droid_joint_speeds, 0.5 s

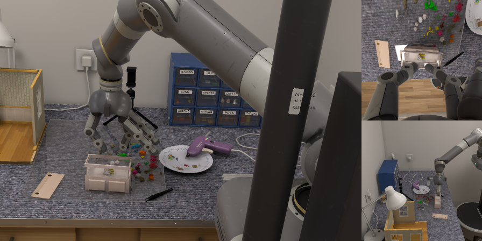R joints -59 57 -35 79 17 65 95, 582 394 137, 0 0 -100, -11 -99 0, 15, tips 0 -20 176, 30 125 157, 0 18 178, -30 125 157. Torso joints 781. Camera -558 349 767, 90 -12 -43, -9 -99 8

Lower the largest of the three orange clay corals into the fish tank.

[0.00, 0.00, 0.00, 0.00, 0.00, 0.00, 0.00, 0.00, 0.000, -0.139, 0.002, 0.000, 0.000, 0.000, 0.000, 0.144, 0.001, 0.000, 0.000, 0.000, 0.000]
